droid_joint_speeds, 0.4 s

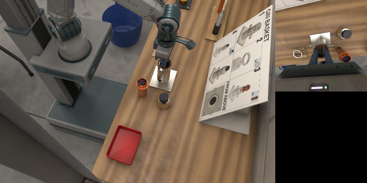R joints 36 20 36 107 -14 57 11, 514 -49 127, 0 0 -100, -9 -100 0, 21. Torso joints 430. Camera 610 -613 889, -18 46 -87, 95 30 -4

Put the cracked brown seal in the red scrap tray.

[0.07, -0.05, 0.00, -0.06, 0.05, 0.09, -0.10, 0.78, 0.000]
